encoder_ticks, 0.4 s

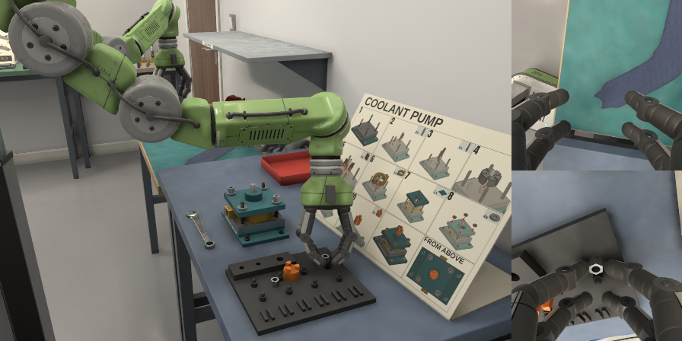R joints -4 31 5 53 123 114 154, 589 -243 31, -4 -34 -94, 99 -14 0, 14, tips 18 -15 146, 18 16 146, -18 13 147, -18 -13 147. L joints 59 -11 65 59 118 150 -99, 296 561 170, 0 0 -100, 92 39 0, 55, tips 19 35 146, 18 -36 146, -18 -35 147, -18 35 146. Torso joints 840. Base. Camera 369 -899 481, 13 92 -38, 99 -14 -1
2001,2402,2107,2652,3447,3346,3803,14,18,-15,146,18,16,146,-18,13,147,-18,-13,147,2725,1925,2792,2719,3393,3755,927,55,19,35,146,18,-36,146,-18,-35,147,-18,35,146,840,0,0,2048

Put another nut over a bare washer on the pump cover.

2000,2397,2112,2657,3439,3357,3795,0,18,-8,145,18,7,144,-18,5,144,-18,-4,144,2724,1925,2792,2719,3392,3756,927,55,19,35,146,18,-36,146,-18,-35,147,-18,35,146,840,0,0,2048
